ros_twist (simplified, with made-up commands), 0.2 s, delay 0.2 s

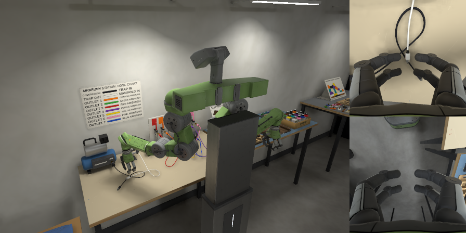R 17 -512 195, 0 0 -100, 100 -8 0, 25, tips 18 -21 131, 18 21 130, -18 21 131, -18 -21 131. L 448 396 69, -1 0 -100, -99 -15 1, 25, tips 19 20 131, 18 -21 130, -18 -20 131, -18 20 131. Base. Camera -776 668 982, 81 -43 -39, -48 -88 -3

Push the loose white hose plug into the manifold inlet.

right_twist: {linear: {x: 0.000, y: 0.000, z: 0.000}, angular: {x: 0.00, y: 0.00, z: 0.00}}
right_gripper: {position: 0.025}
right_thumb: {thumb_x: 0.000, thumb_y: 0.000, thumb_z: 0.000}
right_index: {index_x: 0.000, index_y: 0.000, index_z: 0.000}
right_middle: {middle_x: 0.000, middle_y: 0.000, middle_z: 0.000}
right_ring: {ring_x: 0.000, ring_y: 0.000, ring_z: 0.000}
left_twist: {linear: {x: -0.002, y: -0.001, z: -0.025}, angular: {x: 0.00, y: 0.00, z: 0.00}}
left_gripper: {position: 0.026}
left_thumb: {thumb_x: 0.000, thumb_y: 0.000, thumb_z: 0.000}
left_index: {index_x: 0.000, index_y: 0.000, index_z: 0.000}
left_middle: {middle_x: 0.000, middle_y: 0.000, middle_z: 0.000}
left_ring: {ring_x: 0.000, ring_y: 0.000, ring_z: 0.000}
cmd_vel: {linear: {x: 0.000, y: 0.000}, angular: {z: 0.00}}
